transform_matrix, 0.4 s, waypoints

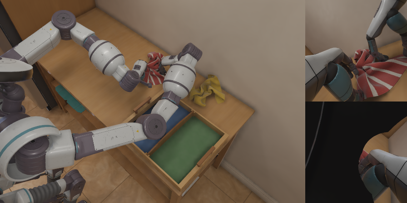R 903 -143 21, 0 2 -100, -17 99 2, 42, tips 21 27 153, 30 89 154, 6 90 154. L 794 -41 34, 33 23 -92, -75 -52 -40, 46, tips 21 -25 153, 30 -92 155, 6 -91 155. Base. Camera 142 -782 1114, 41 42 -81, 70 -71 -1
right matrix: -0.986 -0.168 -0.002 0.903 -0.168 0.986 0.019 -0.143 -0.001 0.019 -1.000 0.021; gripper: 0.042; thumb: 0.021 0.027 0.153; index: 0.030 0.089 0.154; middle: 0.006 0.090 0.154
left matrix: 0.574 -0.750 0.328 0.794 -0.819 -0.524 0.234 -0.041 -0.003 -0.403 -0.915 0.034; gripper: 0.046; thumb: 0.021 -0.025 0.153; index: 0.030 -0.092 0.155; middle: 0.006 -0.091 0.155
base: 0.000 0.000 0.000

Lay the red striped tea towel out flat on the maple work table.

right matrix: -0.986 -0.167 -0.004 0.904 -0.167 0.986 0.022 -0.142 0.000 0.022 -1.000 0.018; gripper: 0.006; thumb: 0.023 0.053 0.148; index: 0.030 0.072 0.151; middle: 0.006 0.079 0.152
left matrix: 0.574 -0.750 0.329 0.794 -0.819 -0.524 0.235 -0.041 -0.004 -0.404 -0.915 0.033; gripper: 0.048; thumb: 0.021 -0.023 0.153
